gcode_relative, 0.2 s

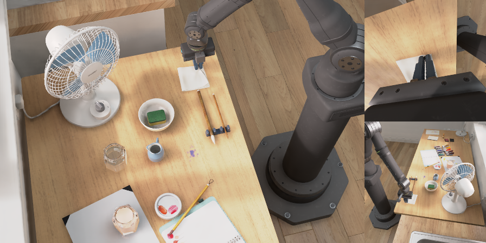R 440 -221 15, -4 0 -100, -100 0 4, 6. Camera 730 806 1511, -11 -48 -87, -97 23 -1

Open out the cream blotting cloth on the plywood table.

G91 G1 X0.0 Y0.0 Z0.0 A0.0 B0.0 C0.0 S1.0
